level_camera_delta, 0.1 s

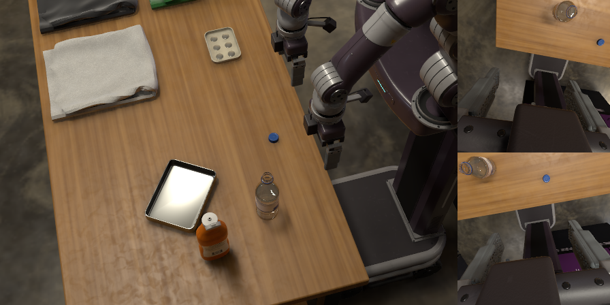R 88 1254 1040, 0 100 0, -25 0 97, 94. L 147 1233 790, 0 100 0, -25 0 97, 94. Camera 1668, -4 85 53, 100 5 0

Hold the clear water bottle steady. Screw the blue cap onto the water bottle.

R499507501500496500496 L498511498499500501500
